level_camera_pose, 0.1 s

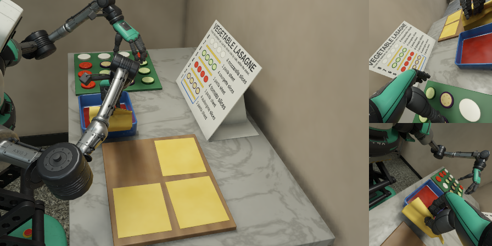R -189 646 973, 0 100 0, -47 0 88, 0, tips 16 37 123, 21 52 124, 5 47 125, -12 47 121, -28 89 109. L -183 645 1346, 0 100 0, -86 0 51, 96, tips 15 12 123, 21 -106 124, 4 -106 125, -13 -107 122, -28 -104 102. Base. Camera 771, 4 57 82, 100 -6 0
R453662493500600500453500588000t500500500i500500500m500500500r500500500l500500500 L454661587500600500414500551096t500500500i500500500m500500500r500500500l500500500 B500500500

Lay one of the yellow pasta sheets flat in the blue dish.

R453660490500600500452500588000t502522491i499488495m500492495r500501500
